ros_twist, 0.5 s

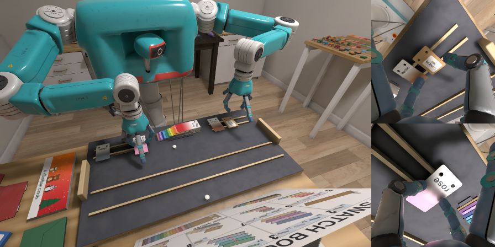R 369 -92 41, 0 0 -100, -1 100 0, 31, tips 0 -21 122, 91 0 113, 0 23 122, -91 0 113. L 355 290 95, 0 0 -100, 0 100 0, 45, tips 0 29 123, 96 0 108, 0 -29 123, -96 0 108. Base. Camera 825 -70 495, -72 23 -65, 31 95 -1

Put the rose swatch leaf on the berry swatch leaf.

right_twist: {linear: {x: -0.001, y: 0.022, z: 0.061}, angular: {x: 0.00, y: 0.00, z: -0.19}}
right_gripper: {position: 0.015}
right_thumb: {thumb_x: 0.000, thumb_y: 0.006, thumb_z: -0.003}
right_index: {index_x: -0.008, index_y: 0.000, index_z: 0.007}
right_middle: {middle_x: 0.000, middle_y: -0.007, middle_z: -0.004}
right_ring: {ring_x: 0.017, ring_y: 0.000, ring_z: 0.008}
left_twist: {linear: {x: 0.000, y: 0.000, z: 0.000}, angular: {x: 0.00, y: 0.00, z: 0.00}}
left_gripper: {position: 0.045}
left_thumb: {thumb_x: 0.000, thumb_y: 0.000, thumb_z: 0.000}
left_index: {index_x: 0.000, index_y: 0.000, index_z: 0.000}
left_middle: {middle_x: 0.000, middle_y: 0.000, middle_z: 0.000}
left_ring: {ring_x: 0.000, ring_y: 0.000, ring_z: 0.000}
cmd_vel: {linear: {x: 0.000, y: 0.000}, angular: {z: 0.000}}
